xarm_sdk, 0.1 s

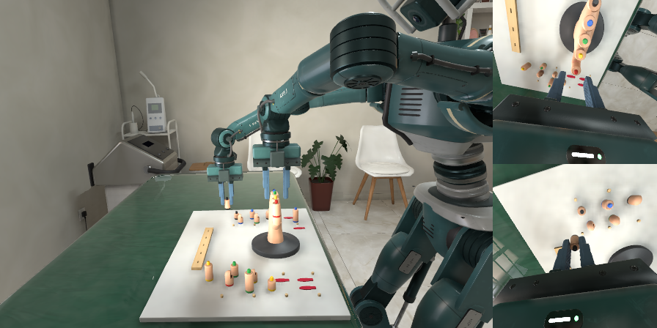R 594 -152 96, -1 1 -100, -100 -1 1, 17. L 444 78 198, 1 0 -100, -100 -3 -1, 35. Base. Camera 477 810 452, 5 -97 -24, -100 -4 -4
right.set_servo_cartesian([594.1, -151.7, 96.4, 179.3, 0.6, -89.6])
right.set_gripper_position(128)
left.set_servo_cartesian([443.7, 78.2, 198.4, -179.5, 0.2, -88.1])
left.set_gripper_position(269)
base.move(0.0, 0.0, 0.0)

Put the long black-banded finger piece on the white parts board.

right.set_servo_cartesian([601.3, -157.3, 66.4, 179.7, 0.5, -89.6])
right.set_gripper_position(72)
left.set_servo_cartesian([443.1, 72.2, 198.4, -179.6, 0.1, -88.1])
base.move(-0.2, -0.1, 0.0)
